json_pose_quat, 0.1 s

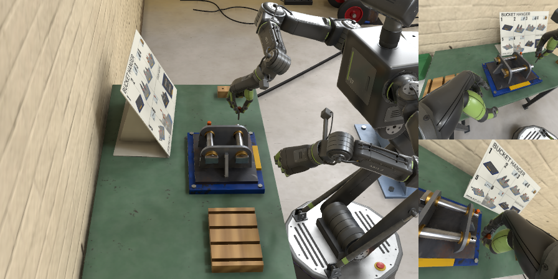R 524 -20 1008, 0 -2 -100, 83 -55 1, 3, tips 15 38 124, 24 51 125, 6 59 125, -10 43 56, -22 42 51. L 479 290 1019, -20 -55 -81, -97 25 7, 29, tips 15 -16 124, 15 -77 125, 7 -43 74, -10 -40 66, -21 -39 60. Base. Camera 1106 1419 2072, -25 -75 -61, -96 29 3
{"right": {"position": [0.524, -0.020, 1.008], "rotation": [0.007, 0.881, 0.472, -0.005], "gripper": 0.003, "thumb": [0.015, 0.038, 0.124], "index": [0.024, 0.051, 0.125], "middle": [0.006, 0.059, 0.125], "ring": [-0.010, 0.043, 0.056], "little": [-0.022, 0.042, 0.051]}, "left": {"position": [0.479, 0.290, 1.019], "rotation": [0.261, 0.593, -0.745, 0.160], "gripper": 0.029, "thumb": [0.015, -0.016, 0.124], "index": [0.015, -0.077, 0.125], "middle": [0.007, -0.043, 0.074], "ring": [-0.010, -0.040, 0.066], "little": [-0.021, -0.039, 0.060]}, "base": [0.000, 0.000, 0.000]}

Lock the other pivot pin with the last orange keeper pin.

{"right": {"position": [0.531, -0.003, 1.012], "rotation": [0.007, 0.881, 0.473, -0.002], "gripper": 0.000, "thumb": [0.015, 0.051, 0.119], "index": [0.023, 0.048, 0.124], "middle": [0.006, 0.049, 0.120], "little": [-0.022, 0.042, 0.050]}, "left": {"position": [0.479, 0.289, 1.019], "rotation": [0.261, 0.592, -0.745, 0.160], "index": [0.015, -0.078, 0.125]}}
